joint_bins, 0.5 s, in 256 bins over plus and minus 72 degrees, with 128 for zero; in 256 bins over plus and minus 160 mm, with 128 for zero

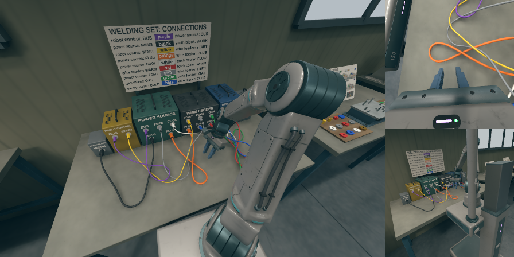R joints 57 23 40 124 5 51 -128, 405 -73 103, -11 37 -92, 96 28 0, 29. Torso joints 513. Base. Camera 3 126 681, 71 -21 -67, -29 -96 0

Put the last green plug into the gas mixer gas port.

138 131 127 127 107 137 94 68 128 128 128 128
